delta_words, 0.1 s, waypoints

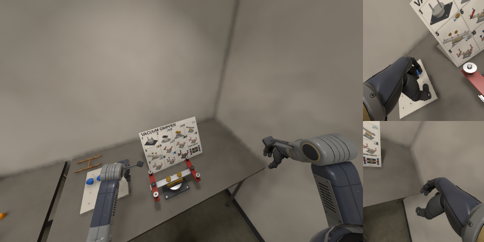R 365 436 299, 0 100 0, 33 0 94, 44, tips 15 18 124, 24 76 125, 6 76 125, -10 40 66, -22 39 59. L -298 657 362, 0 100 0, 36 0 -93, 22, tips 17 -21 107, 17 -73 107, 7 -44 74, -10 -41 66, -22 -39 60. Base. Camera 802, 0 61 79, 100 0 0

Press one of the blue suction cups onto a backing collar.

R left 1 tipaway 0 open 1t500500500i500500500m500501500r500500500l500500500 L left 24 down 10 away 12 cw 2 close 1t500500500i500500501m500500500r500500499l500500500 B500500500
